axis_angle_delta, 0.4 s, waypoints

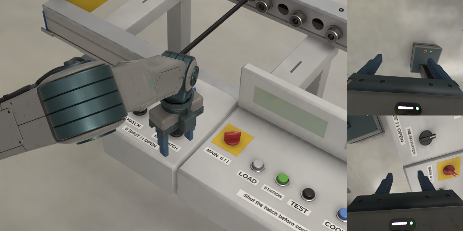R 492 -477 1061, 0 0 -100, 98 -20 0, 60. L 451 378 1093, 0 0 -100, 0 -100 0, 110. Camera -152 -986 2020, 53 43 -73, 62 -79 -1

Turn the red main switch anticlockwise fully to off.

right position: 3.8 -1.7 -0.5; rotation: -0.01 -0.01 -1.00 25.2; gripper: 5.4
left position: 0.0 0.0 0.0
